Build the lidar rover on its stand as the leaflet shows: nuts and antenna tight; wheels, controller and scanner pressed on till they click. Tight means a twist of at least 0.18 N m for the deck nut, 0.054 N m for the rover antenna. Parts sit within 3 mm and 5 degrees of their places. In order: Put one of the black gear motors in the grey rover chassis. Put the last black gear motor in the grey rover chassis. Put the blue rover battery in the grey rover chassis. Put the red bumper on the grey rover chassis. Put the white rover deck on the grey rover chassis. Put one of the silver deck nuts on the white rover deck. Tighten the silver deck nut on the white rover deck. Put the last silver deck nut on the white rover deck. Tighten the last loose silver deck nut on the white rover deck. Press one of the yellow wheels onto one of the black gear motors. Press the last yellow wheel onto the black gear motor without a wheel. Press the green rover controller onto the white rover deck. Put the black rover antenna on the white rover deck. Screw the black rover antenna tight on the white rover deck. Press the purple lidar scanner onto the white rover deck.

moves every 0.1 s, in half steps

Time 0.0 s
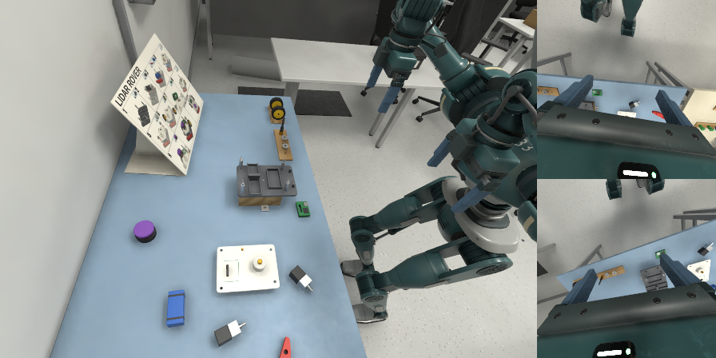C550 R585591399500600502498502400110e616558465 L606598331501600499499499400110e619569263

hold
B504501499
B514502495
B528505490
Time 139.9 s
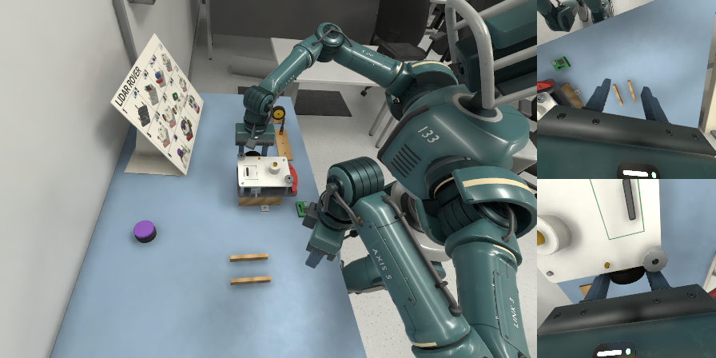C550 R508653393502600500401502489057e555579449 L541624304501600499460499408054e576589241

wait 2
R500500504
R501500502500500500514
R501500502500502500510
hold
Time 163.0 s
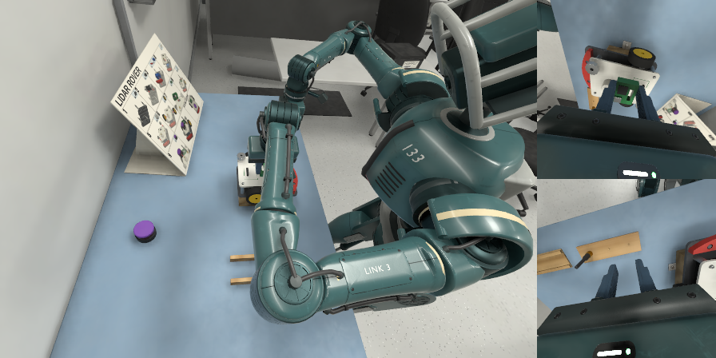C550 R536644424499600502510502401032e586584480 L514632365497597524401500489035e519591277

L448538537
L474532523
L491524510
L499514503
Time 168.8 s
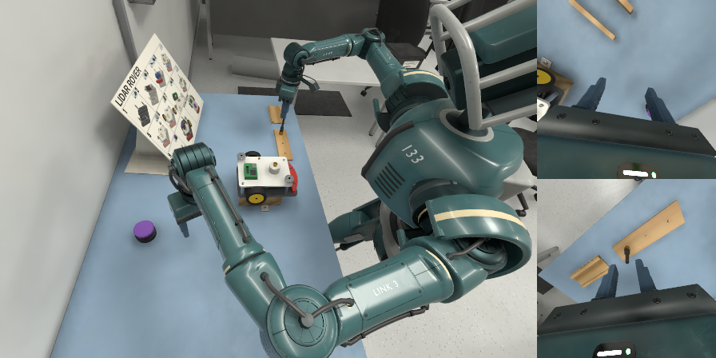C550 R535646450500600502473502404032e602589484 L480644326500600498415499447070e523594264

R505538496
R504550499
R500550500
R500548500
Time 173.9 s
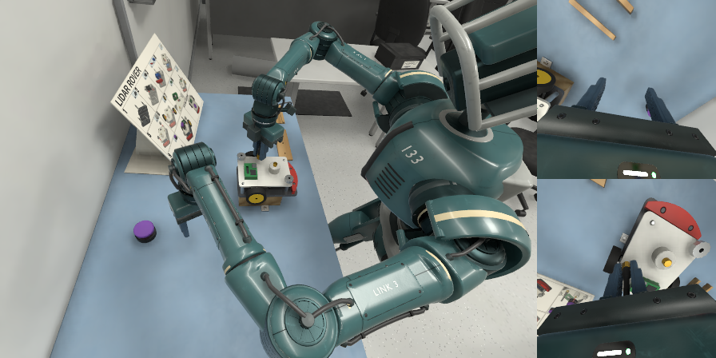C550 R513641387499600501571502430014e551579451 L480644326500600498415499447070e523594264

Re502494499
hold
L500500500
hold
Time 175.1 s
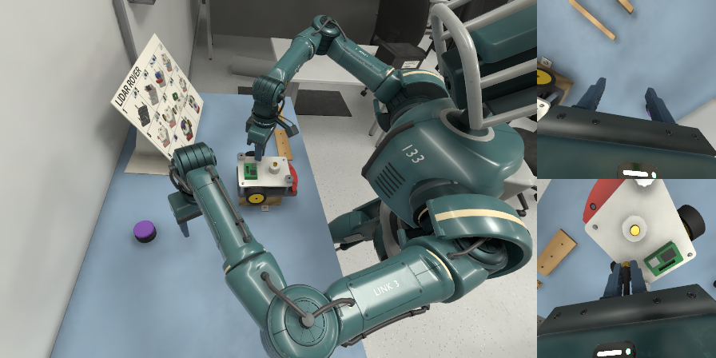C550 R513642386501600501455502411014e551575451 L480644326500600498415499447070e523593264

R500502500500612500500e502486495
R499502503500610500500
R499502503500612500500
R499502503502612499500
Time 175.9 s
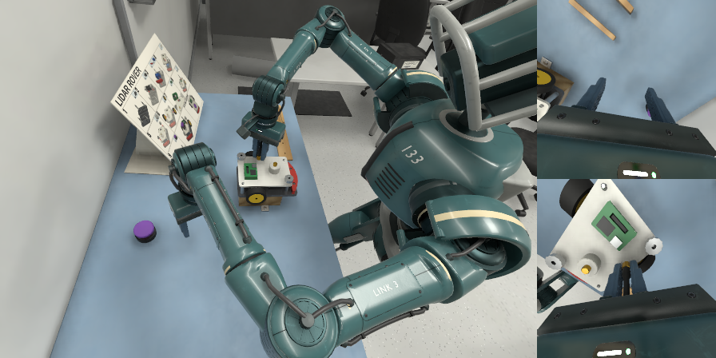C550 R513642387501600499414502551014e552568448 L480644326500600498415499447070e523594264

R501502502502612499500e501482491
R501502502500612500500e503480490
R500502500500612500500e504480488
R501502502500612500500e504480488
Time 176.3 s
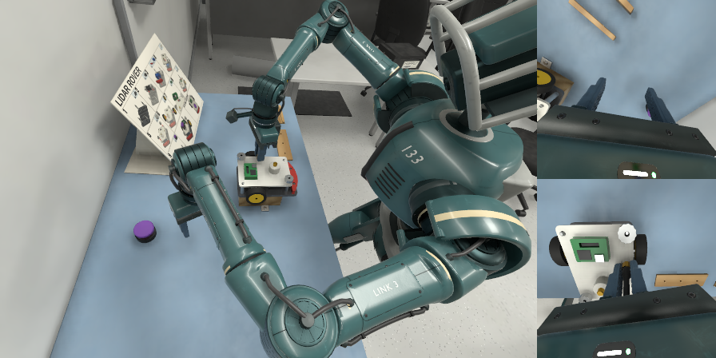C550 R513642387500600498478502598014e553564446 L480644326500600498415499447070e523594264

R501502502500612500500e502480489
R501502502500612500500e501478487
R501502502500612500500e503476486
R501502502499612498500e504476483
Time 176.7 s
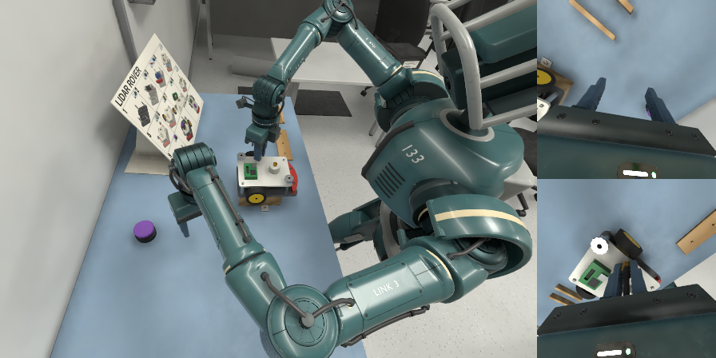C550 R513642387499600498556502582014e554559444 L480644326500600498415499447070e523593264

R500502500499612498500
R500502500500614500500
R500500500500612500500
R500500500500612500500
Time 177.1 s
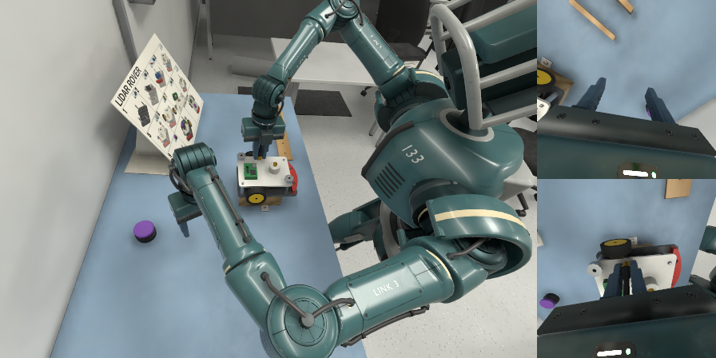C550 R513642387498600499599502514014e555554440 L480644326500600498415499447070e523594264

R500500500500604500500
R500500500500566500500
hold
hold
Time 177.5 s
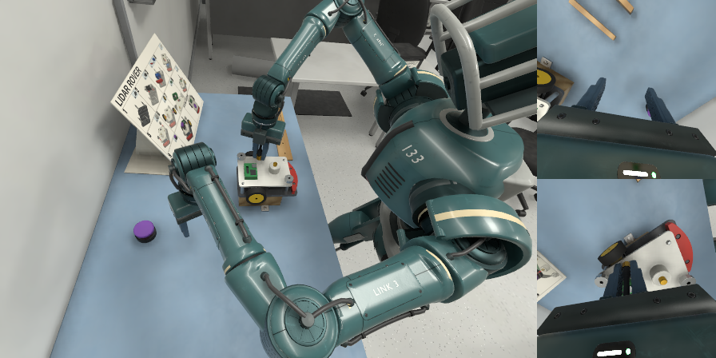C550 R513642387498600500597502475014e556551437 L480644326500600498415499447070e523594264

hold
R500500500500500500515
R500500500500500500507
hold
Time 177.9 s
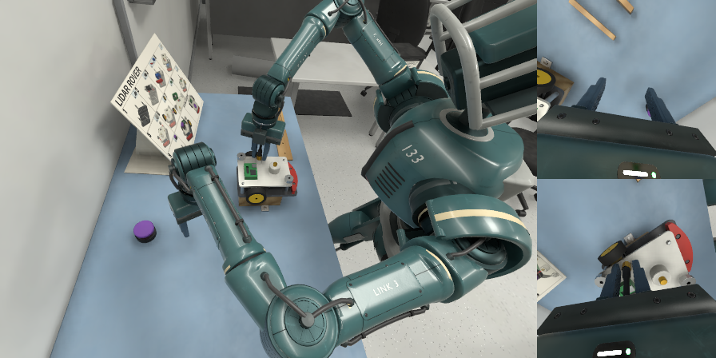C550 R513642387498600500597502475021e556551437 L480644326500600498415499447070e523594264

hold
R500502500
hold
R500504500
hold
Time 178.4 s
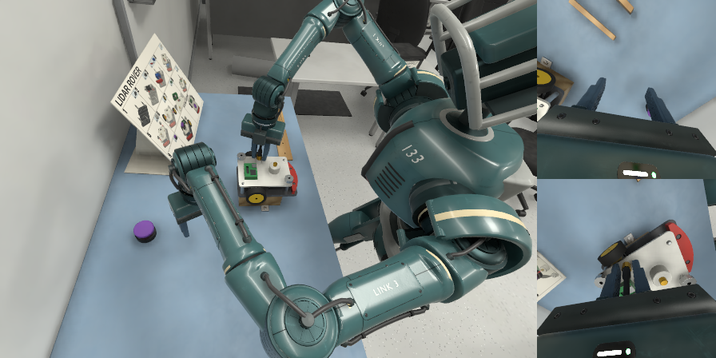C550 R513642387498600500597502475021e556551437 L480644326500600498415499447070e523594264

hold
hold
R500500500500456500500
R500500500500410500500
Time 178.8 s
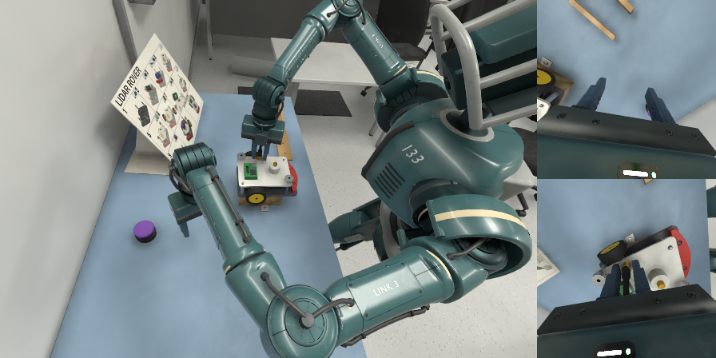C550 R513642387498600500600502496021e555552438 L480644326500600499415499447070e523594264

R498500501500392500500
R498500501500390500500e493524516
R500500500500388500500
R500500500500388500500
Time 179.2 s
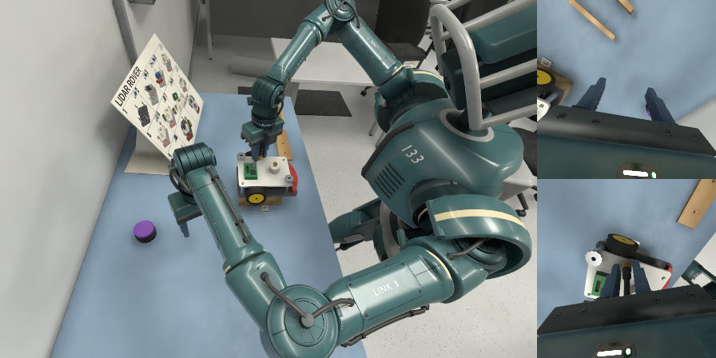C550 R513642387499600498572502569021e554557442 L480644326500600498415499447070e523594264

R500500500500390500500
R498500501500390500500
R500500500500390500500
R502500499500390500500e497518510
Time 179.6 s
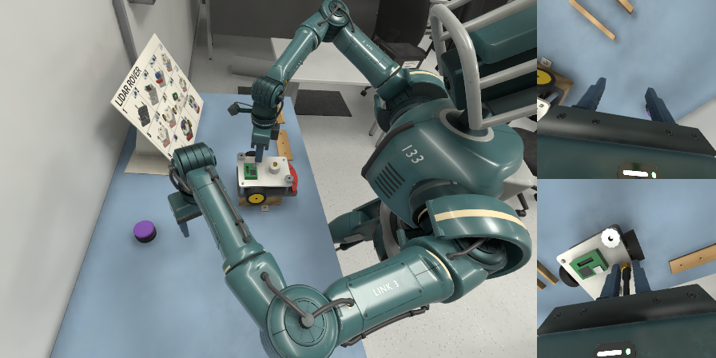C550 R513642387501600498500502600021e553563446 L480644326500600498415499447070e523594264

R502500499500388500500e498514507
R499500498500388500500
R500500500500390500500
R500500500500390500500
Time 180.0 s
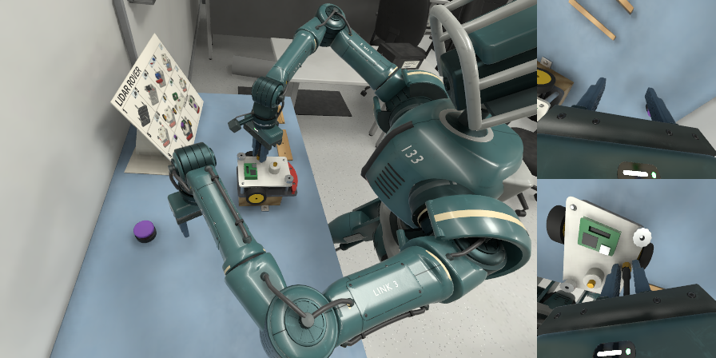C550 R513642387502600499427502569021e552567447 L480644326500600498415499447070e523594264

R500500500500388500500
R500500500500390500500e498514507
R500500500500390500500e500510506
R500500500500390500500e498512505
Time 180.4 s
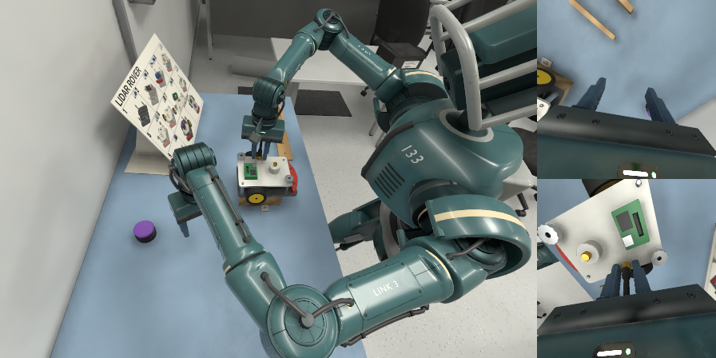C550 R513642386501600501400502494021e552571449 L480644326500600498415499447070e523594264

R500500500500388500500e498516507
R500500500500390500500e498516507
R500502500499390498500e500516504
R500500500500388500500e500514504
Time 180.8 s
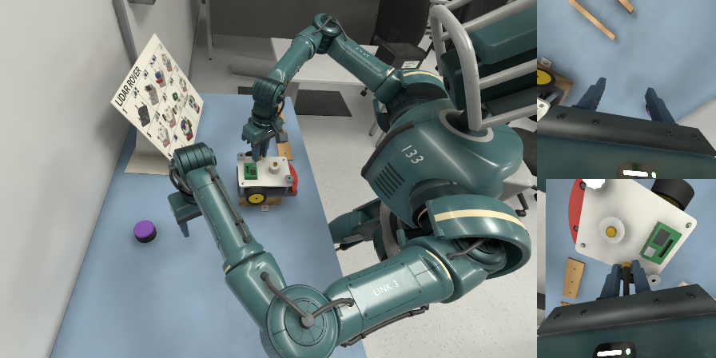C550 R513642387501600501435502424021e551574450 L480644326500600498415499447070e523594264

R501502502500390500500e498514505
R500500500500390500500e497512503
R500500500500390500500e499512503
R500500500500388500500e499514503
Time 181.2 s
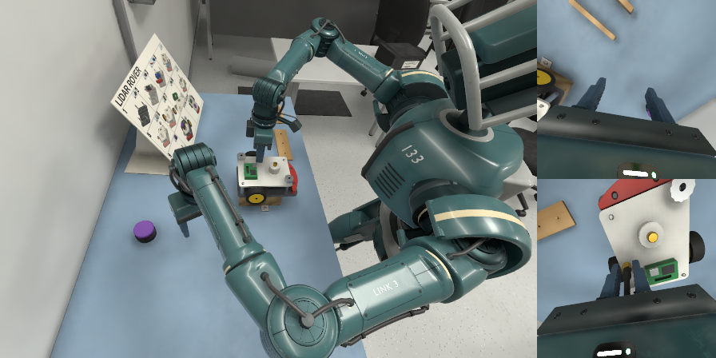C550 R513642387499600501511501401021e551577451 L480644326500600498415499447070e523594264

R500500500500390500500e498512501
R500500500500396500500e498510501
R500500500500434500500
R500500500500476500500
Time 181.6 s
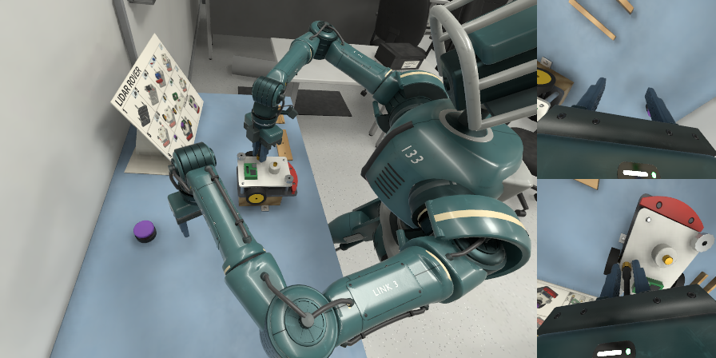C550 R513642387499600501565501424021e551579451 L480644326500600498415499447070e523594264

hold
R500500500500500500479
hold
hold
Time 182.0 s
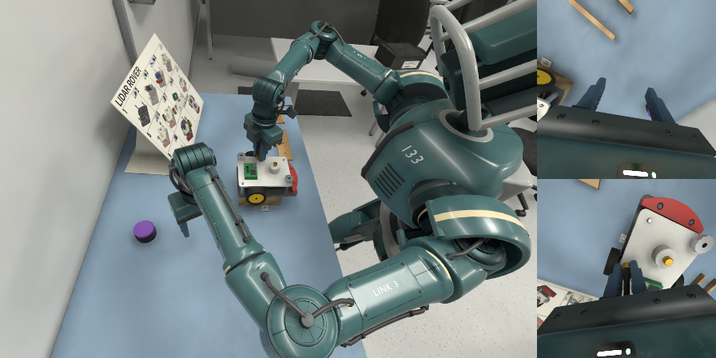C550 R513642387499600501565501424015e551579451 L480644326500600498415499447070e523594264

hold
R500500500500508500500
R500500500500546500500
R500500500500588500500
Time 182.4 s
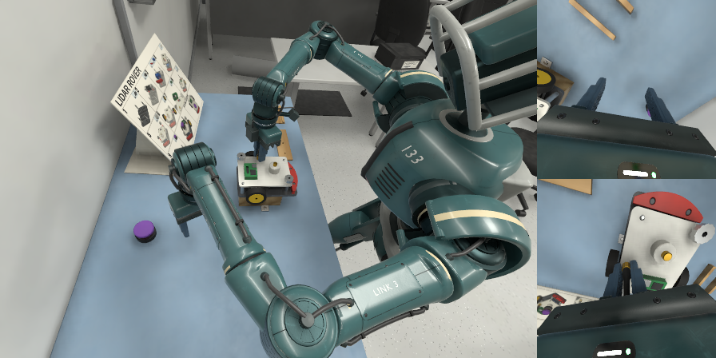C550 R513642387499600501546501411014e551579451 L480644326500600498415499447070e523594264

R500500500500610500500
R498500501500614500500e500484496
R498500501500614500500e502480495
R498500501500614500500e502482495
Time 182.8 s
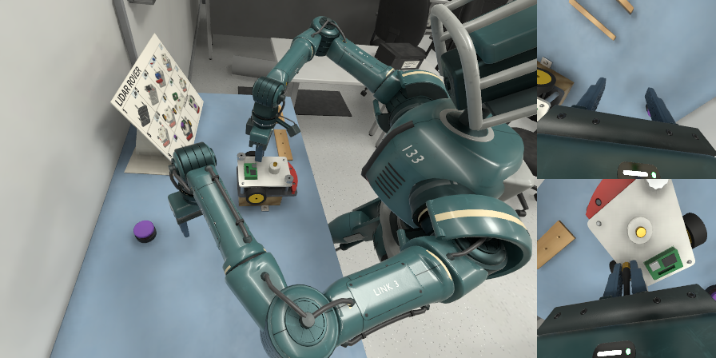C550 R513642386500600501466501406014e551576451 L480644326500600498415499447070e523594264

R498500501500614500500
R498500501500614500500
R498500501500614500500
R498500501500612500500e502482493
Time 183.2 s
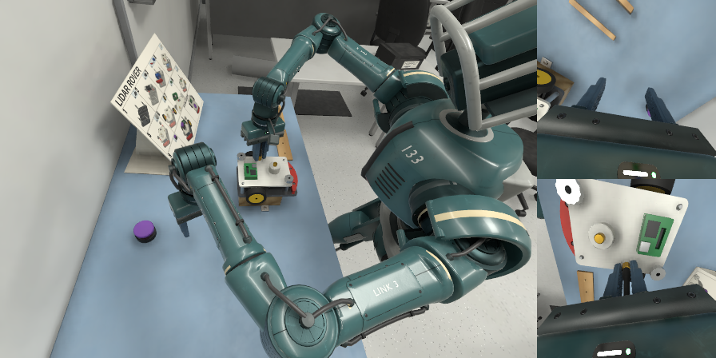C550 R513642386501600501408501462014e551574450 L480644326500600498415499447070e523594264

R498500501500614500500e502480493
R498500501500616500500e502482493
R499500503500614500500e502482495
R499500503500614500500e503482492
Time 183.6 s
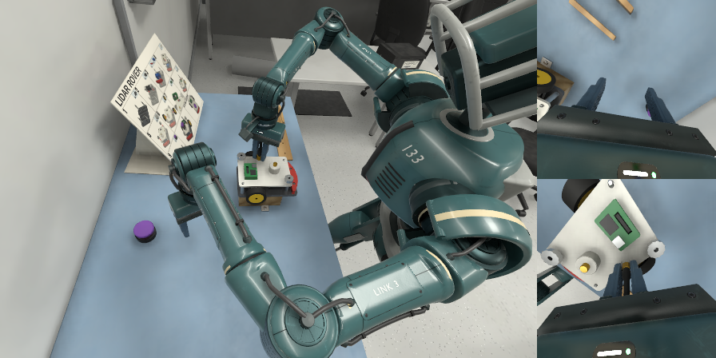C550 R513642387501600500410502543014e552570448 L480644326500600498415499447070e523594264

R499500503500614500500e503482492
R499498503500614500500e503482492
R499498503500614500500e503480490
R499498503500614500500e505478490
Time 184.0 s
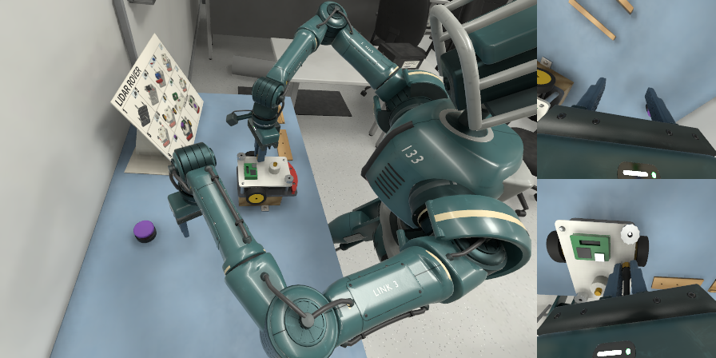C550 R513643387501600498471502596014e552566447 L480644326500600498415499447070e523594264

R499498503500614500500e505478490
R499498503500614500500e505478490
R501498502500616500500e504476488
R501498502500614500500e506474487
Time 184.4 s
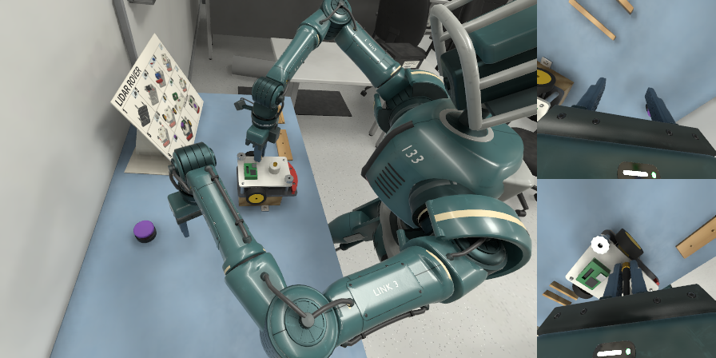C550 R513643387499600498552502585014e553561444 L480644326500600498415499447070e523594264

R501498502500614500500e507474484
R501498502500614500500e506474483
R500498500500614500500e505472481
R500498500500614500500e507470478
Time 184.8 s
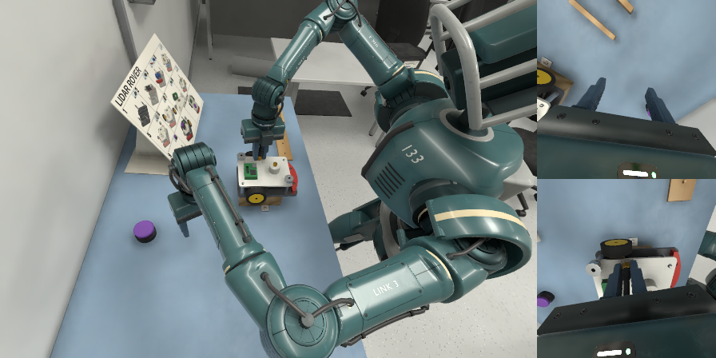C550 R513643387498600499598502519014e554555441 L480644326500600498415499447070e523594264

R500498500500614500500
R500498500500606500514
R500498500500568500506
hold
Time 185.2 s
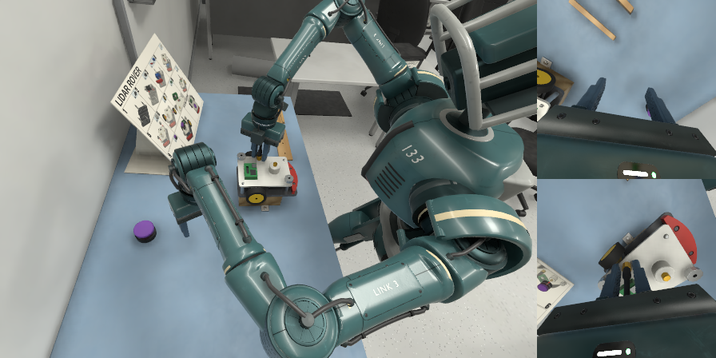C550 R513642387498600500591502459020e556550436 L480644326500600498415499447070e523594264

hold
R500500500500500500500
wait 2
R500500500500454500500
R500500500500406500500
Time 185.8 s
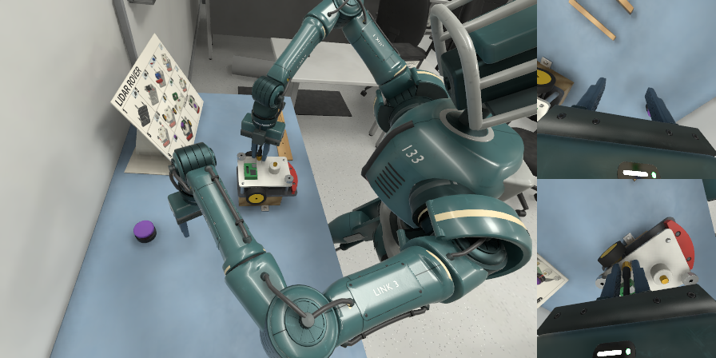C550 R513642386498600500598502480020e556551437 L480644326500600498415499447070e523594264

R500500500500386500500
R500500500500388500500
R500500500500386500500
R500500500500386500500
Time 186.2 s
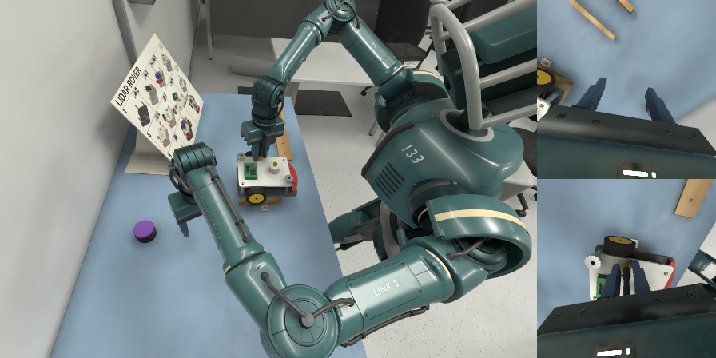C550 R513642387499600499581502559020e554558442 L480644326500600498415499447070e523594264

R500500500500386500500e497522514
R500500500500386500500e496520512
R500500500500386500500e496520512
R499500503500386500500e496522512
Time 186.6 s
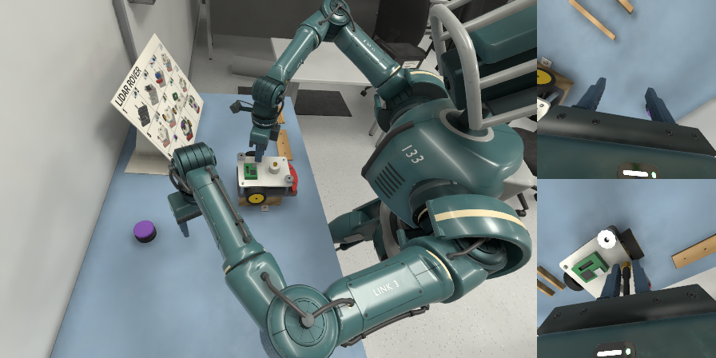C550 R513642387500600498511502599020e553562445 L480644326500600499415499447070e523594264

R501502502500386500500e496522512
R500500500500386500500e498522511
R500500500500386500500e497520510
R500500500500388500500e497520510
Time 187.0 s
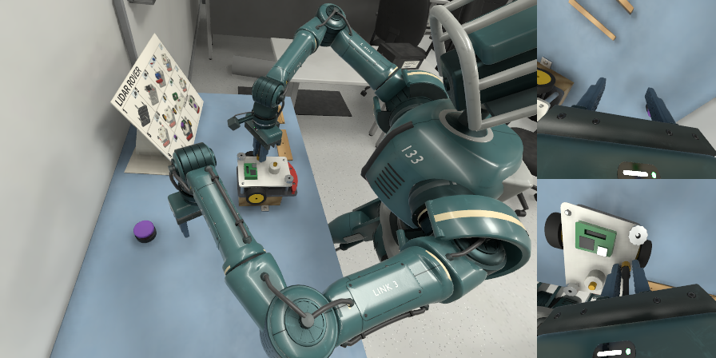C550 R513642387501600499442502581020e552567447 L480644326500600498415499447070e523594264

R500500500500386500500e497518508
R502502499500386500500e498518507
R500500500500386500500e498516507
R499500498500386500500e498516505
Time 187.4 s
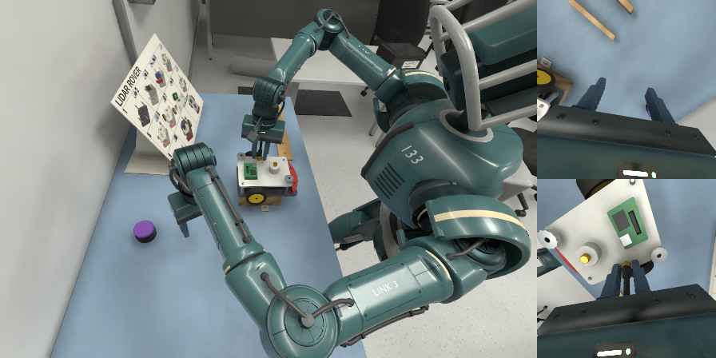C550 R513642387501600500400501502020e552571449 L480644326500600498415499447070e523594264

R500500500500388500500e498516505
R498500501500386500500e498516505
R498500501499386498500e498516505
R500500500500386500500e497516503
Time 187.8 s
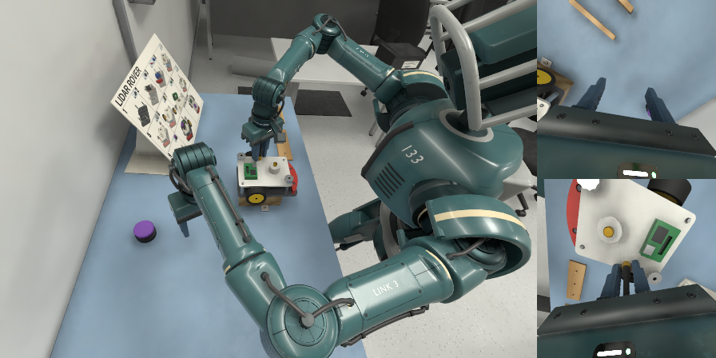C550 R513642387501600501431502427020e551574450 L480644326500600498415499447070e523594264

R500502500500386500500e498514505
R502500499500386500500e499512503
R502500499500388500500e499512503
R500500500500386500500e499514503
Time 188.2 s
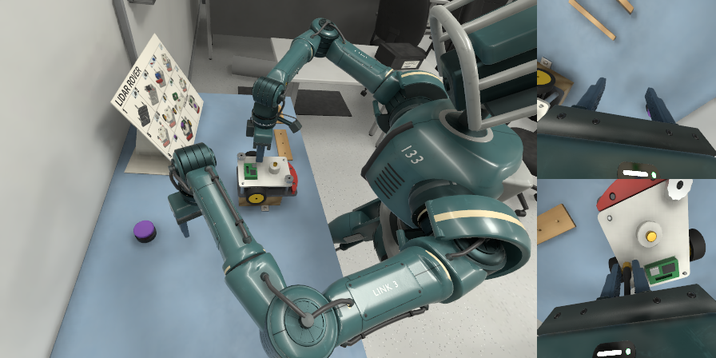C550 R513642387500600501508501400020e551577451 L480644326500600498415499447070e523594264

R498500501500386500500e498512501
R500500500500394500500e498510501
R500500500500434500500
R500500500500474500500
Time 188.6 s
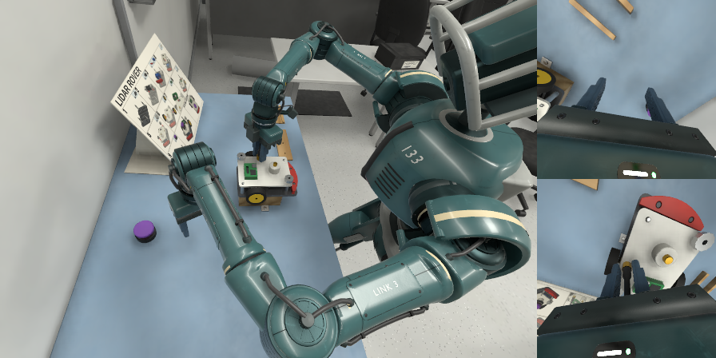C550 R513642387499600501564501423020e551579451 L480644326500600498415499447070e523594264

hold
R500500500500500500479
R500500500
hold
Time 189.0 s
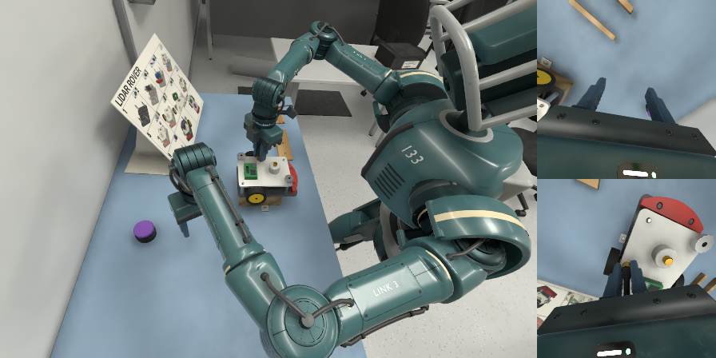C550 R513642387499600501564501423015e551579451 L480644326500600498415499447070e523594264

hold
R498500501500510500500
R498500501501548502500
R498500501501588502500
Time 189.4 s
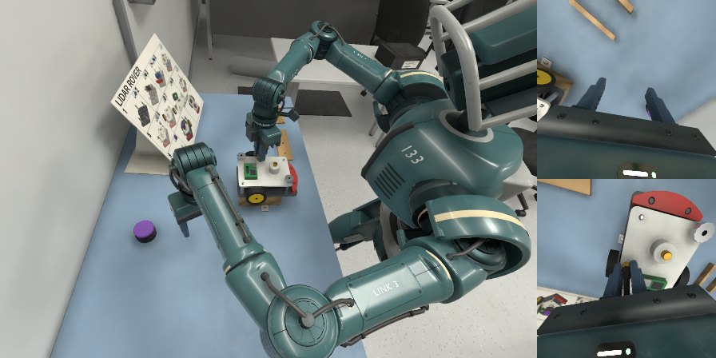C550 R513642387499600501545501411015e551579451 L480644326500600498415499447070e523594264

R498498501500610500500
R498498501500614500500e500482496
R498498501500614500500e502480495
R498498501500614500500e502484495
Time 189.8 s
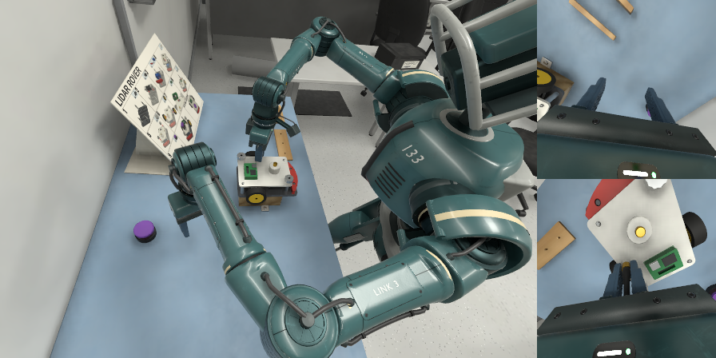C550 R513642386500600501465501406015e551576451 L480644326500600498415499447070e523594264

R498498501500614500500e500486496
R500498500500616500500e500484496
R498498501500616500500e502484495
R498498501500614500500e502484495
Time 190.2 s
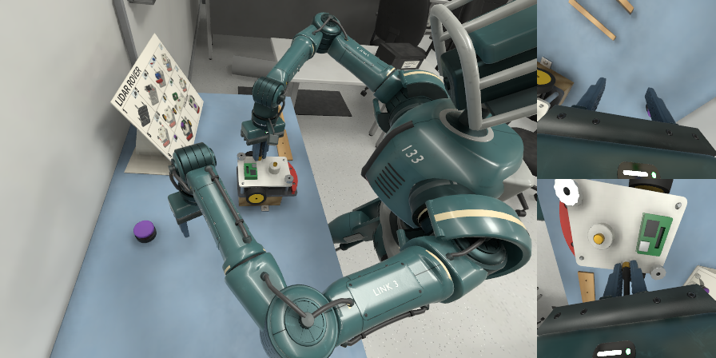C550 R513642386501600501407501464015e551573450 L480644326500600498415499447070e523594264

R498498501500612500500e502484495
R498498501500614500500e502482493
R498498501500614500500e504482494
R501498502500614500500e504482494
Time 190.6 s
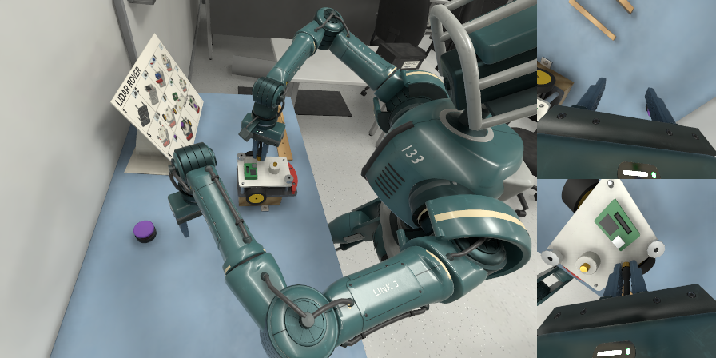C550 R513642387501600500410502545015e552570449 L480644326500600498415499447070e523594264

R500498500500616500500e503482492
R500500500500612500500e503480492
R500500500500612500500e503480490
R500500500500614500500e503480492
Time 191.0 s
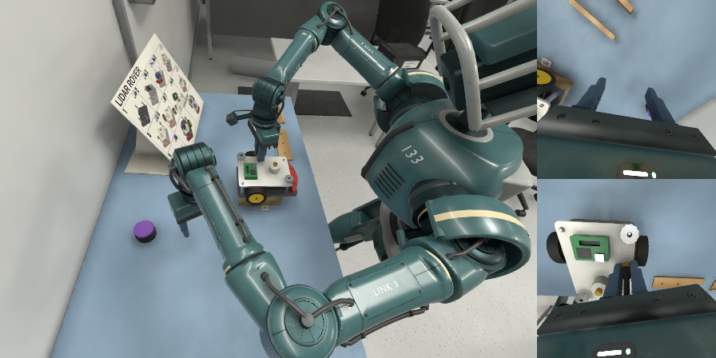C550 R513642387501600499473502596015e552566447 L480644326500600498415499447070e523594264

R500500500500614500500e503478492
R500498500500612500500e505478490
R500498500500614500500e506476487
R500498500500614500500e506476487
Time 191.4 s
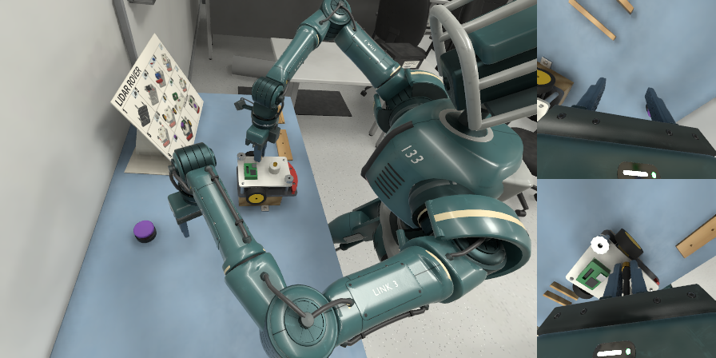C550 R513643387499600499553502585015e553561444 L480644326500600498415499447070e523594264

R500498500500616500500e505474485
R500498500500614500500e506474483
R500498500500612500500e508472482
R500498500500612500500
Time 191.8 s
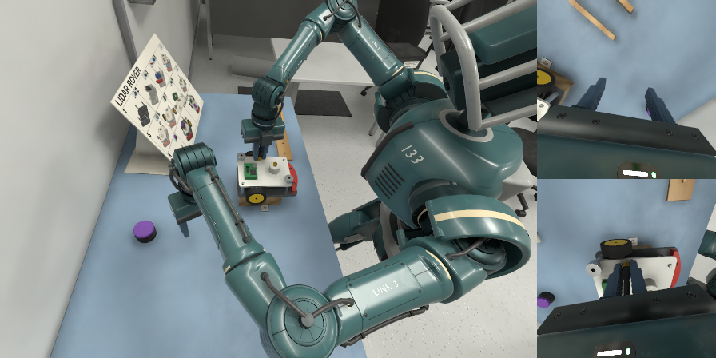C550 R513643387499600499598501518015e554556441 L480644326500600498415499447070e523594264

R500498500500614500500
R500498500500608500514
R500498500500568500506
R500498500500526500500
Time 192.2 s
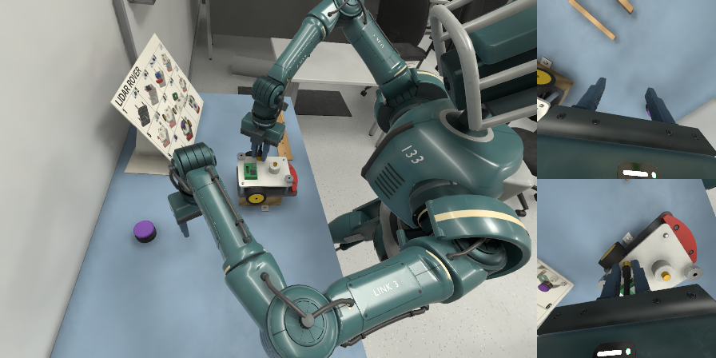C550 R513642387498600500591502458021e556551437 L480644326500600498415499447070e523594264

hold
hold
hold
R500500500500458500500
R500500500500416500500
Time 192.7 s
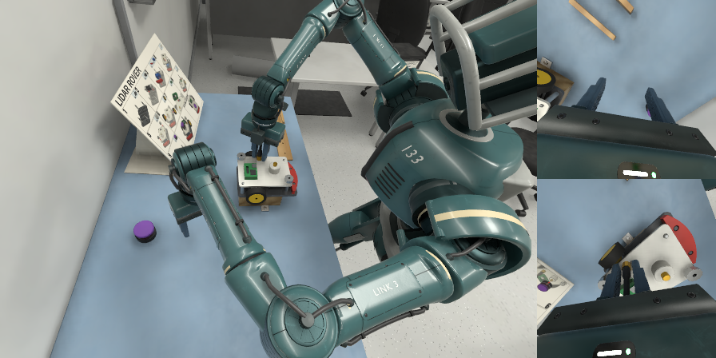C550 R513642386498600500595502467021e556552437 L480644326500600498415499447070e523594264

R498502501500398500500
R498500501500398500500
R500500500500398500500
R500500500500398500500
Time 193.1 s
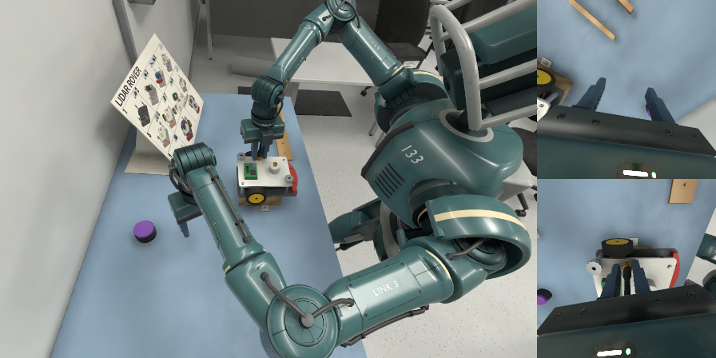C550 R513642387499600499591501541021e554558442 L480644326500600498415499447070e523594264

R501500502500398500500e497518514
R501500502500396500500e498516511
R502500499500396500500
R500500500500396500500
